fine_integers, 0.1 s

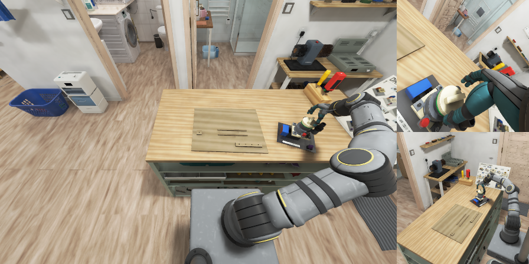R 484 -413 164, 0 0 -100, 98 -21 0, 74, tips 13 -4 104, 20 83 105, 5 83 105. Base. Head 0 53. Camera 14 158 675, 60 0 -80, 0 -100 0
48442,-41338,16384,-24364,-19766,-35,7382,1316,-356,10438,2043,8264,10523,550,8307,10549,0,0,0,-11,9236

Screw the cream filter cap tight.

48413,-41316,14482,-24370,-19762,-32,7397,1310,-319,10480,2048,8269,10520,553,8252,10550,-1,-3,0,12,9238
